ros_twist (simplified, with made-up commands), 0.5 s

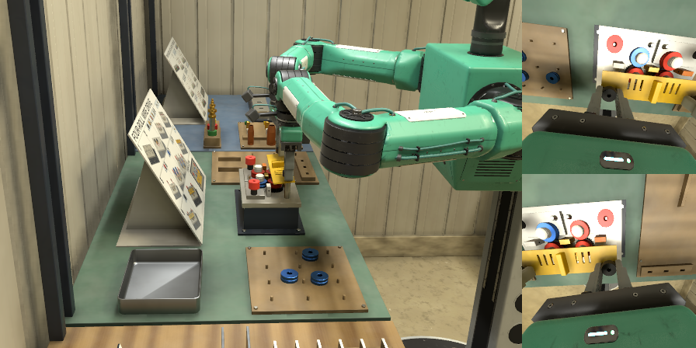R 517 -98 132, 0 0 -100, 16 -99 0, 25. L 508 70 132, 0 0 -100, -2 -100 0, 25. Base. Camera 613 1373 633, -3 -93 -36, -100 2 3

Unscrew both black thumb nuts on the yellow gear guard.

right_twist: {linear: {x: 0.000, y: 0.000, z: 0.006}, angular: {x: 0.00, y: -0.01, z: 1.58}}
right_gripper: {position: 0.010}
left_twist: {linear: {x: -0.001, y: 0.000, z: 0.006}, angular: {x: -0.01, y: -0.01, z: 1.58}}
left_gripper: {position: 0.010}
cmd_vel: {linear: {x: 0.000, y: 0.000}, angular: {z: 0.000}}
